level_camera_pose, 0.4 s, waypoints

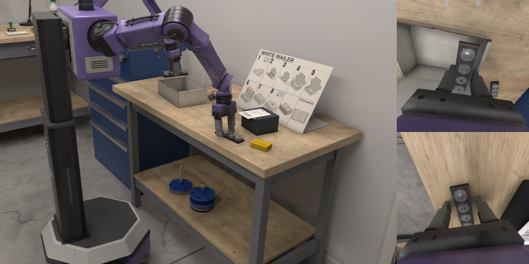R 125 652 1496, 9 99 -11, 75 0 66, 58. L -110 545 2001, 13 99 7, -48 0 88, 37. Base. Camera 670, 1 40 92, 100 -2 0
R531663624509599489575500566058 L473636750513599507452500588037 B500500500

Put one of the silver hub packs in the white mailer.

L474650751512599507452500588027
